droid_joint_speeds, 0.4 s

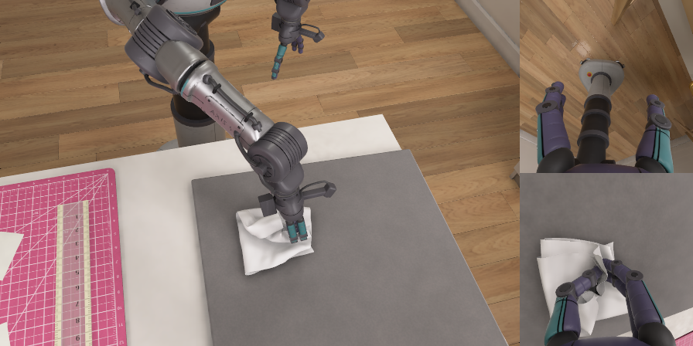R joints 111 35 29 46 -44 -52 41, 486 -366 894, 32 -7 -94, 64 -71 27, 0, tips 0 -9 95, 8 -1 96, -8 -1 96. L joints 113 6 71 102 110 70 -1, 275 -24 902, 0 0 -100, 0 -100 0, 83, tips 0 50 96, 8 -49 97, -8 -49 97. Torso joints 275. Camera 583 -679 1510, -28 51 -82, 85 52 3

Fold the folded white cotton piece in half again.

[-0.13, -0.05, 0.04, -0.14, 0.04, 0.01, -0.05, 1.00, 0.000, 0.000, 0.000, 0.000, 0.000, 0.000, 0.000, 0.000, 0.000, 0.00, 0.00, 0.00, 0.00, 0.00, 0.00, 0.00, 0.00, 0.000, 0.000, 0.000, 0.000, 0.000, 0.000, 0.000, 0.000, 0.000, 0.000]
